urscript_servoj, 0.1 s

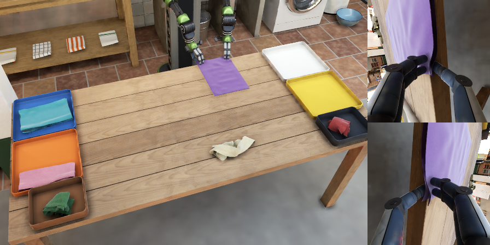R joints -15 -1 67 1 -54 -5, 518 -92 6, 74 26 -62, 58 21 79, 3, tips 0 -8 143, 12 11 147, -12 13 147. L joints -15 -1 66 2 -54 -7, 520 91 6, 73 -28 -62, -58 22 -78, 5, tips 0 11 146, 12 -11 147, -12 -10 147. Torso joints 810. Base. Camera 2173 -738 1393, -64 21 -74, 31 95 0
servoj([-0.2646, -0.0241, 1.1653, 0.0173, -0.9347, -0.0844]) # right
rq_move(249) # right
set_thumb([0.000, -0.008, 0.143]) # right
set_index([0.012, 0.011, 0.147]) # right
set_middle([-0.012, 0.013, 0.147]) # right
servoj([-0.2577, -0.0155, 1.1580, 0.0270, -0.9418, -0.1153]) # left
rq_move(245) # left
set_thumb([0.000, 0.011, 0.146]) # left
set_index([0.012, -0.011, 0.147]) # left
set_middle([-0.012, -0.010, 0.147]) # left
set_torso([0.810])
set_base([0.000, 0.000, 0.0000])

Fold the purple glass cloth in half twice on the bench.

servoj([-0.2653, -0.0265, 1.1745, 0.0168, -0.9405, -0.0830]) # right
set_thumb([0.000, -0.013, 0.146]) # right
set_index([0.012, 0.006, 0.147]) # right
set_middle([-0.012, 0.010, 0.147]) # right
servoj([-0.2582, -0.0155, 1.1645, 0.0271, -0.9415, -0.1160]) # left
rq_move(255) # left
set_thumb([0.000, 0.009, 0.146]) # left
set_index([0.012, -0.005, 0.146]) # left
set_middle([-0.012, -0.005, 0.146]) # left
set_base([0.000, 0.000, -0.0002])
